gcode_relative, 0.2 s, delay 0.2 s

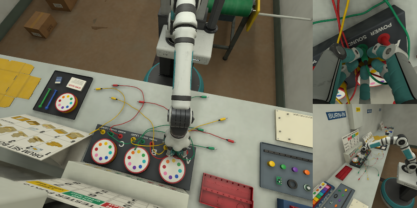R 703 135 76, 28 5 -96, 94 17 29, 24, tips 0 -19 147, 19 -6 147, 12 17 147, -12 16 147, -19 -7 147. Base. Camera 808 116 819, -37 -15 -92, -24 97 -6

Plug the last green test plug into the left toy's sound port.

G91 G1 X0.0 Y0.0 Z0.0 A0.0 B0.0 C0.0 S8.6
M100 (thumb) 0.0 3.1 0.0
M100 (index) -2.7 1.1 0.1
M100 (middle) -1.5 -2.8 0.1
M100 (ring) 1.7 -2.3 0.1
M100 (little) 2.7 1.1 0.1
